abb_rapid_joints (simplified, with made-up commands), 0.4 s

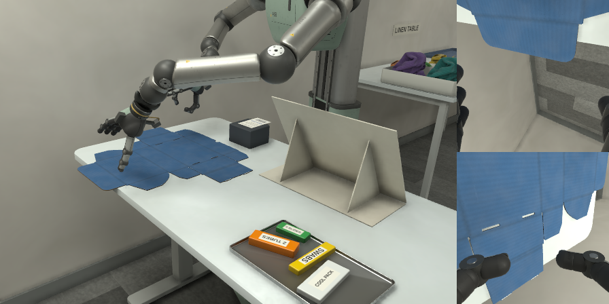R joints 24 66 -64 130 -17 -48 78, 454 -189 884, 60 24 -77, 71 28 64, 40, tips 0 -29 129, 23 101 130, 0 28 130, -23 101 130. L joints 55 31 -59 65 -49 -19 25, 740 156 884, 48 -35 -81, -15 87 -47, 126, tips 0 75 145, 23 -74 147, 0 -74 147, -23 -74 147. Torso joints 806. Base. Camera 822 1364 1361, -32 -87 -38, -94 34 2
T_ROB_R: MoveAbsJ [23.7,66.3,-64.5,130.2,-16.9,-48.3,78.3], v10, fine, tool0;
T_ROB_R: g_MoveTo 39.6;
T_ROB_R: Set_thumb [0.0,-29.2,128.6];
T_ROB_R: Set_index [23.0,101.3,130.4];
T_ROB_R: Set_middle [0.0,28.1,130.3];
T_ROB_R: Set_ring [-23.0,101.3,130.4];
T_ROB_L: MoveAbsJ [55.4,30.9,-59.5,65.4,-48.5,-18.6,24.7], v10, fine, tool0;
T_ROB_L: g_MoveTo 126.1;
T_ROB_L: Set_thumb [0.0,75.5,144.8];
T_ROB_L: Set_index [23.0,-73.7,147.1];
T_ROB_L: Set_middle [0.0,-73.9,146.6];
T_ROB_L: Set_ring [-23.0,-73.6,146.6];
Set_torso [805.6];
Set_base [0.0,0.0,0.0];

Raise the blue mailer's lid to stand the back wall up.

T_ROB_R: MoveAbsJ [23.9,66.5,-63.9,130.7,-18.3,-48.5,79.4], v80, fine, tool0;
T_ROB_R: g_MoveTo 39.8;
T_ROB_R: Set_thumb [0.0,-28.7,128.7];
T_ROB_R: Set_index [23.0,103.0,129.5];
T_ROB_R: Set_middle [0.0,28.4,130.4];
T_ROB_R: Set_ring [-23.0,103.0,129.5];
T_ROB_L: MoveAbsJ [55.6,31.0,-59.2,65.7,-49.0,-18.8,24.9], v80, fine, tool0;
T_ROB_L: Set_thumb [0.0,75.8,144.6];
T_ROB_L: Set_index [23.0,-73.6,147.1];
T_ROB_L: Set_middle [0.0,-73.8,146.2];
T_ROB_L: Set_ring [-23.0,-74.0,147.1];
Set_torso [777.6];
